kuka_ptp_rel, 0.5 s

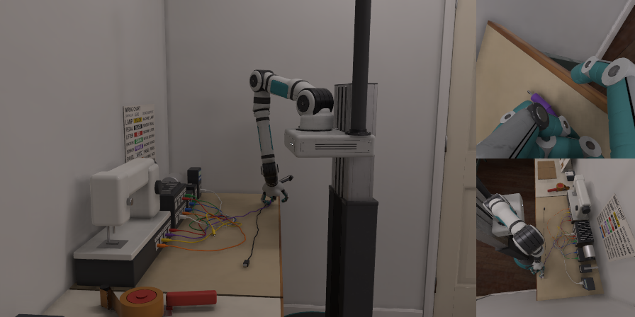R joints 57 68 125 39 -53 -146, 169 -404 28, -18 -65 -74, 53 57 -63, 43, tips 0 25 112, 37 -12 146, -16 -19 81, -23 31 146, -30 -10 148. Torso joints 814. Base. Camera 384 1657 561, -1 -99 -15, -100 1 0

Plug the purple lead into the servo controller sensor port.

PTP_REL {A1 2.55, A2 -2.97, A3 3.47, A4 -6.33, A5 -1.15, A6 0.30}
GRIP(42.9)
